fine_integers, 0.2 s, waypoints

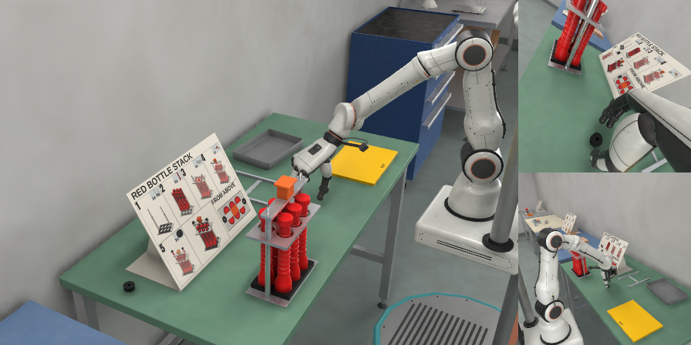R 509 280 46, 3 4 -100, 50 86 5, 59, tips 22 26 177, 33 106 178, 8 107 177, -14 57 94, -30 55 84. Base. Camera -229 1718 1052, 47 -73 -49, -84 -54 0
50903,27993,4621,8111,30185,732,5858,2170,2645,17668,3343,10552,17782,846,10715,17748,-1379,5691,9353,-3034,5521,8439,0,0,0

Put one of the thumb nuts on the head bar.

50828,28112,3034,8114,30177,737,5280,2170,3045,17668,3343,10152,17782,846,10315,17748,-1383,5686,9361,-3001,5532,8414,-5,-7,0
